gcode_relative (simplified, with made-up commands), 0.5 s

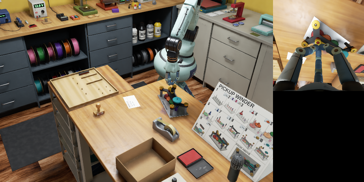R 45 -477 933, 2 -1 -100, 72 -70 2, 1, tips 0 -8 147, 8 5 147, -7 4 147. Base. Camera 553 -1809 1824, -40 72 -56, 87 49 1

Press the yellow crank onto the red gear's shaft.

G91 G1 X-0.3 Y0.0 Z-12.0 A0.0 B0.0 C-2.3 S37.2
M100 (thumb) 0.0 25.7 -17.8
M100 (index) -31.1 -17.6 -27.1
M100 (middle) 31.2 -17.8 -27.8
